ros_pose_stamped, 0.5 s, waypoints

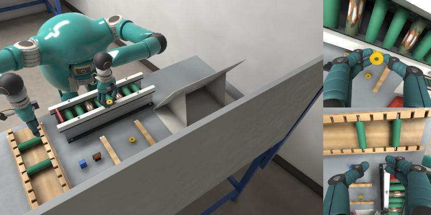R 482 -332 184, 1 0 -100, -100 0 -1, 32, tips 0 -25 145, 12 24 146, -12 24 146. L 452 -10 128, -1 1 -100, -30 95 1, 19, tips 0 20 145, 12 -17 146, -12 -17 146. Base. Camera 1207 -290 984, -52 40 -75, 56 82 5
right_pose: {position: {x: 0.4823, y: -0.3320, z: 0.1841}, orientation: {x: -0.705, y: 0.709, z: -0.002, w: 0.002}}
right_gripper: {position: 0.0321}
right_thumb: {thumb_x: 0.0000, thumb_y: -0.0251, thumb_z: 0.1454}
right_index: {index_x: 0.0115, index_y: 0.0242, index_z: 0.1464}
right_middle: {middle_x: -0.0115, middle_y: 0.0241, middle_z: 0.1463}
left_pose: {position: {x: 0.4517, y: -0.0104, z: 0.1277}, orientation: {x: 0.154, y: -0.988, z: -0.004, w: 0.002}}
left_gripper: {position: 0.0192}
left_thumb: {thumb_x: 0.0000, thumb_y: 0.0195, thumb_z: 0.1453}
left_index: {index_x: 0.0115, index_y: -0.0166, index_z: 0.1459}
left_middle: {middle_x: -0.0115, middle_y: -0.0170, middle_z: 0.1461}
base: {forward: 0.0000, left: 0.0000, turn_left: 0.000}

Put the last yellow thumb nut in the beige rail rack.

right_pose: {position: {x: 0.4830, y: -0.3323, z: 0.1841}, orientation: {x: -0.705, y: 0.709, z: -0.002, w: 0.002}}
right_gripper: {position: 0.0324}
right_thumb: {thumb_x: 0.0000, thumb_y: -0.0253, thumb_z: 0.1454}
right_index: {index_x: 0.0115, index_y: 0.0243, index_z: 0.1463}
right_middle: {middle_x: -0.0115, middle_y: 0.0242, middle_z: 0.1462}
left_pose: {position: {x: 0.4520, y: -0.0112, z: 0.1295}, orientation: {x: 0.518, y: -0.856, z: -0.004, w: 0.003}}
left_gripper: {position: 0.0026}
left_thumb: {thumb_x: 0.0000, thumb_y: -0.0019, thumb_z: 0.1363}
left_index: {index_x: 0.0115, index_y: -0.0033, index_z: 0.1407}
left_middle: {middle_x: -0.0115, middle_y: -0.0025, middle_z: 0.1400}
base: {forward: 0.0001, left: -0.0006, turn_left: 0.000}
